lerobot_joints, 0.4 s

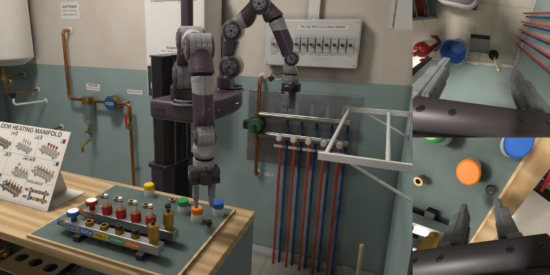R joints 49 35 49 83 -3 12 1, 286 -450 964, -1 0 -100, 74 67 -1, 39. L joints 15 2 32 120 0 26 -15, 324 257 1153, 0 0 -100, 0 100 0, 94. Torso joints 911. Base. Camera 847 -1415 1505, -48 83 -28, 87 50 0
{"right_j1.pos": 48.9, "right_j2.pos": 35.0, "right_j3.pos": 49.4, "right_j4.pos": 83.2, "right_j5.pos": -2.5, "right_j6.pos": 12.5, "right_j7.pos": 1.4, "right_grip.pos": 42, "left_j1.pos": 14.7, "left_j2.pos": 2.0, "left_j3.pos": 31.8, "left_j4.pos": 120.4, "left_j5.pos": -0.1, "left_j6.pos": 25.8, "left_j7.pos": -14.6, "left_grip.pos": 100, "t1.pos": 911.0, "forward.pos": 0.0, "left.pos": 0.0, "turn_left.pos": 0.0}

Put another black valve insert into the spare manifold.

{"right_j1.pos": 45.9, "right_j2.pos": 41.0, "right_j3.pos": 51.5, "right_j4.pos": 78.1, "right_j5.pos": -0.4, "right_j6.pos": 9.6, "right_j7.pos": -0.1, "right_grip.pos": 42, "left_j1.pos": 14.8, "left_j2.pos": 2.2, "left_j3.pos": 31.2, "left_j4.pos": 120.8, "left_j5.pos": 0.1, "left_j6.pos": 25.8, "left_j7.pos": -14.8, "left_grip.pos": 100, "t1.pos": 910.4, "forward.pos": 0.2, "left.pos": 0.0, "turn_left.pos": 0.0}
